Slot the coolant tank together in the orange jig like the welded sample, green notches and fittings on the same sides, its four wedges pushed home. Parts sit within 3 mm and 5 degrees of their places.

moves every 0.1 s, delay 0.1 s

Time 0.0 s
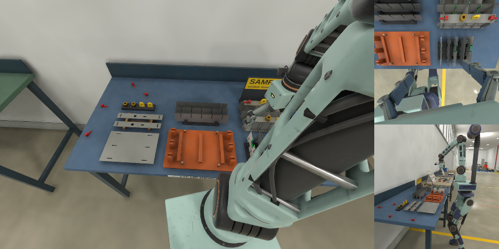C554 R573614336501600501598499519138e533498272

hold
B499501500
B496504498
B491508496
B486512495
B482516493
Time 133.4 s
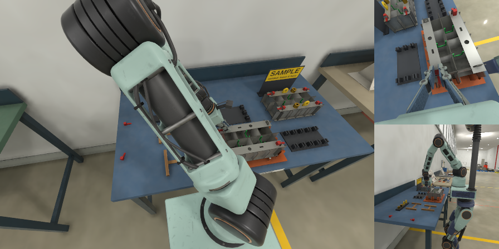C554 R547650359556582511518500402013e480523306

R498501500500500500500
hold
hold
R498501500500500501511
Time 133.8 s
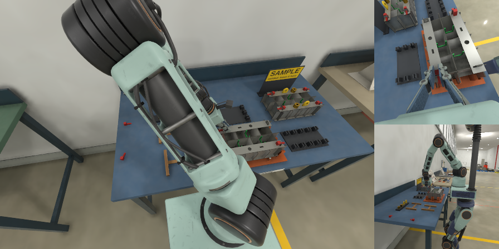C554 R547650359556582511518500402013e480523306

hold
hold
hold
R500499500
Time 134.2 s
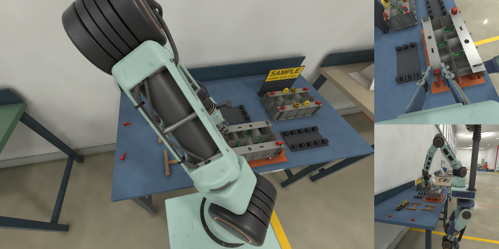C554 R546650359556582511519500402024e481522306

R500490500e508492494
R500481500e512485488
R501478500e512485486
R501482500e509488488
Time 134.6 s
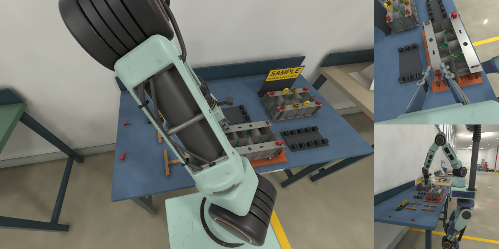C554 R546645359556582511519500402024e483519303

R500490500e505494493
Re501499497
hold
hold
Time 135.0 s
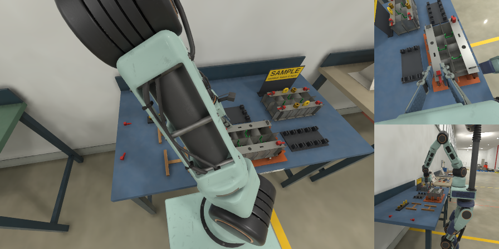C554 R546641359556582511519500402024e486515300

B499500500
B495505500
B489513500
B483521500
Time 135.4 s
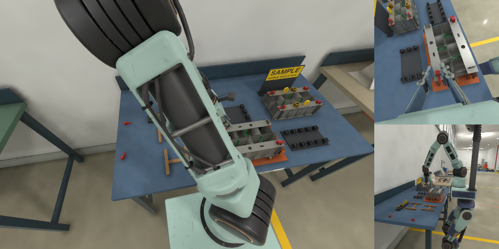C554 R546641359556582511518500402024e486516300

B480524500
B482521500
B487514500
hold
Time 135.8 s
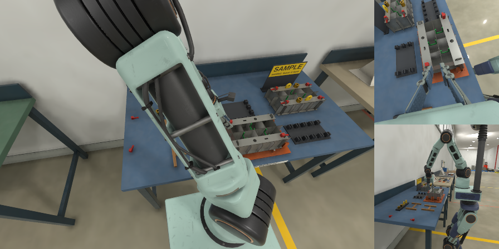C554 R546641359556582511518500402024e487515301

hold
hold
hold
hold
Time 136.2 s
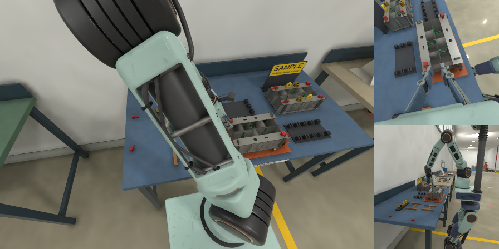C554 R546641359556582511518500402024e486516299

hold
R489503504496492501503
R475506508491484501500
R460508512485475502500
R449511516480467503500
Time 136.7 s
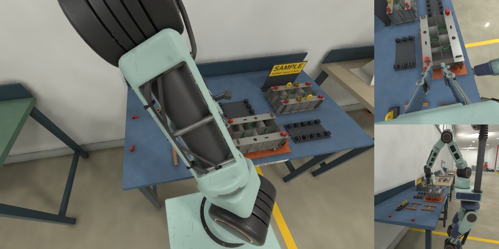C554 R541642361554583512530494405027e487515300

R444512518478462504500
R443513518478462504500
R441513519478461504500
R442514519480461504500
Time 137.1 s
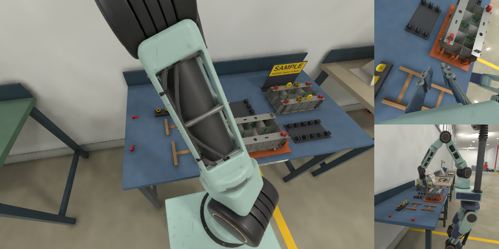C554 R518647368544589511574471439027e491516306

R441514519482459505500
R441513518484458506500
R443513518485459506500
R443513518486458506500
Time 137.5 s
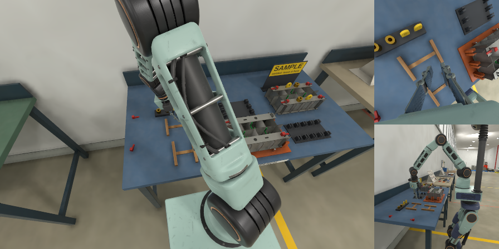C554 R492653376533594509594467502027e492522316

R442513519487458506500
R442513518488458506500
R441514518489456506500
R443514519492457506500
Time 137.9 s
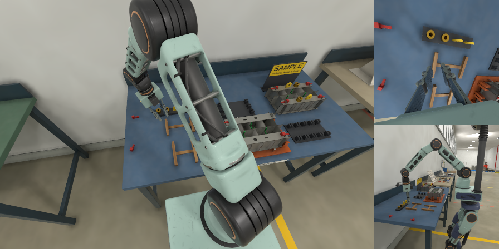C554 R466658384521598506574480564027e492532327

R442514519494456507500
R442514518495457508500
R445514517495459507500
R448513517496461507500
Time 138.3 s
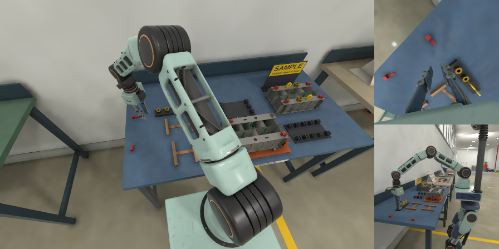C554 R441664392509600504521494598027e489548337

R461510513497470505500
R475506508498480504500
R487503504500490503500
R496502501501497501500
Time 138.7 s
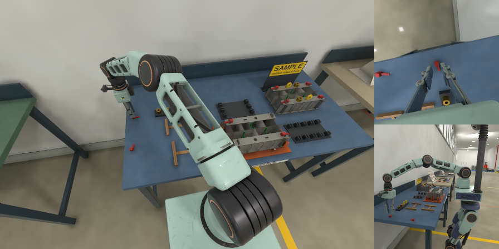C554 R424667398501600500475500597027e484566342

hold
R500500500
hold
hold
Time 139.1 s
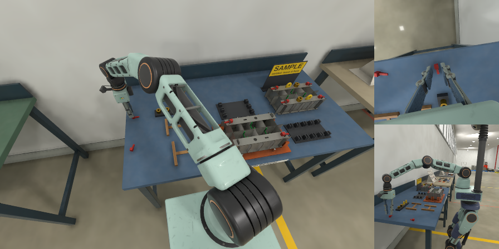C554 R423668398500600501473499596027e483567342

hold
R498508499500502500500
R497516498500503500500
R498519498
R500514500500501500500
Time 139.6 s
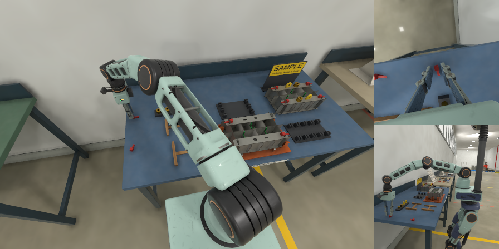C554 R422671398500600501475499597027e482569342

R500508500
hold
hold
R500500500500500500473
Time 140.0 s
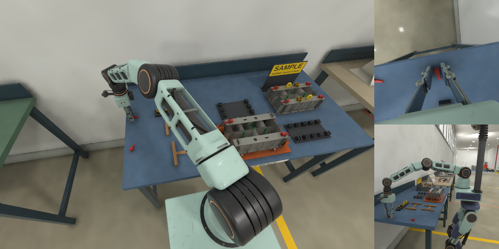C554 R422675398500600501476499597027e482572342

hold
hold
hold
hold
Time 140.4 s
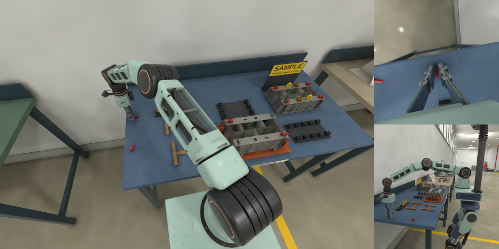C554 R422675398500600501476499597013e482572342

hold
hold
hold
R502488500500501501500
R508476498500505501500
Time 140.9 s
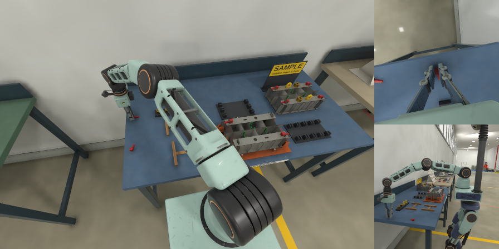C554 R422675398500600501476499597013e482572342

R526474491500516500500
R544481484499527499500
R554485481499533500500
R559486479499536500500
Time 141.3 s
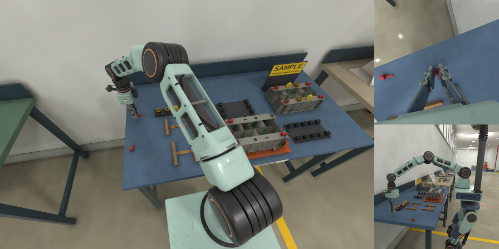C554 R433666394499600502498498600013e490554341

R560488478499537499500
R559488479498537499500
R558488479498536499500
R558489480499536499500
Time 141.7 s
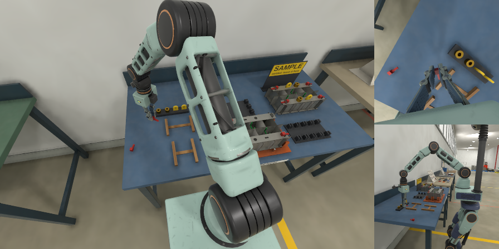C554 R461660384499600501557499582013e505529331

R559489479499537499500
R558488479499536500500
R557488480499535499500
R558489479499536499500
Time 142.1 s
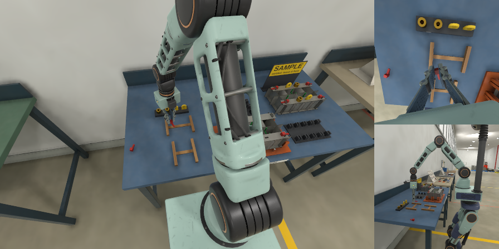C554 R484656376499600501589500546013e512520324

R557489479499536499500
R559489480499536500500
R558489480499535500500
R558489480499535499500
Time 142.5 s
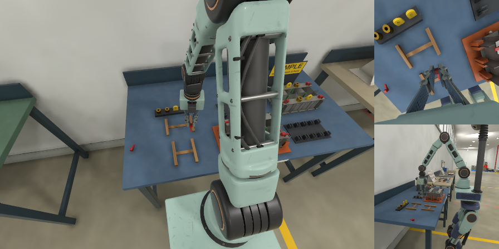C554 R510651366499600501600501492013e521511313

R559488479499537499500
R558488479499537499500
R559489479499536499500
R557490479500535499500
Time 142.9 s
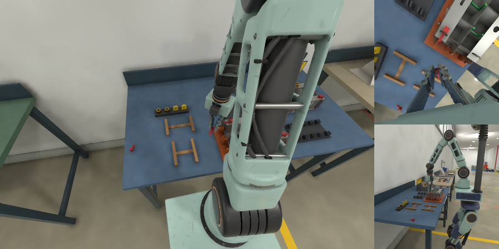C554 R538645356499600501576501435013e530505302

R559493479500536499500
R556497480499535499500
R547503484499529499500
R535509488499521499500
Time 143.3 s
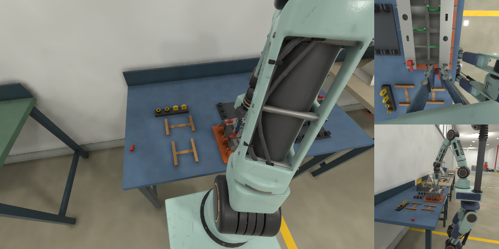C554 R561643347500600501537501407013e535504299

R520514494500512499500
R507517498
R501511500
hold
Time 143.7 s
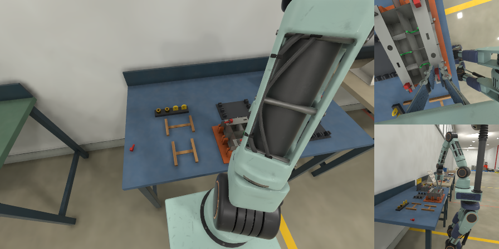C554 R571648344500600501518501402013e539506305

R500500500500500500500
hold
hold
hold
R497501500
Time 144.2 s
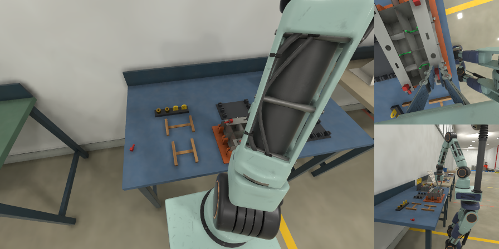C554 R571649344500600501518501402013e539507305

R494502499
R492502499
R492501499
R491501498
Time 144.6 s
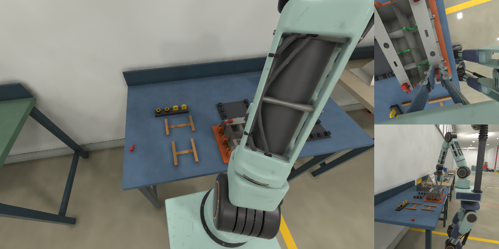C554 R569650344500600501518501402013e538507305

R490501498
R491500498
R493500498
R494500499499500501500
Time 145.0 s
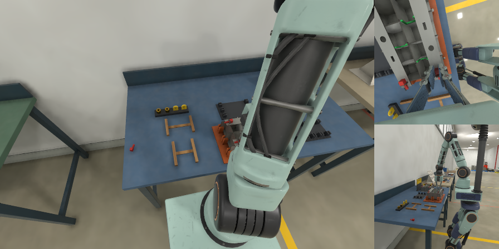C554 R565650343501600501518501402013e536506305

R494500499
hold
hold
hold
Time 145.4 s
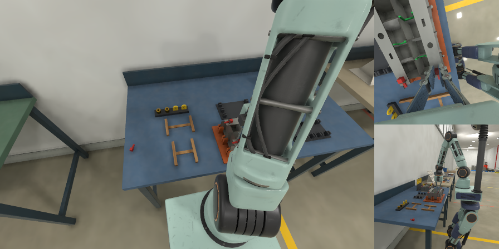C554 R563650343500600500518500402013e535506304

R498500500500500500511
hold
hold
R500500500
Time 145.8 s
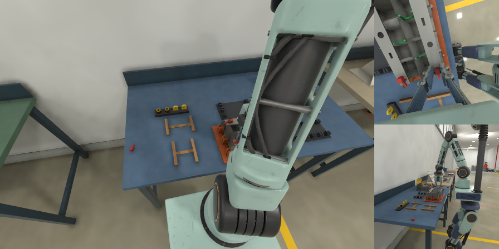C554 R562650343500600500518500402024e535506304

R500494500
R498483502
R489479512500500500496
R475484526
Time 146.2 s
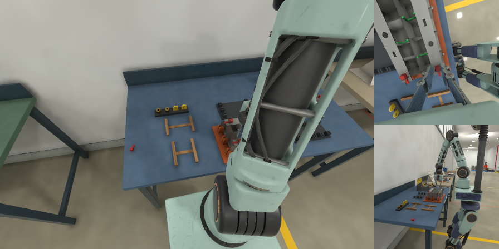C554 R562645344500600500518500402024e534504301

R465492538
R459498544
R458503544
R458508544
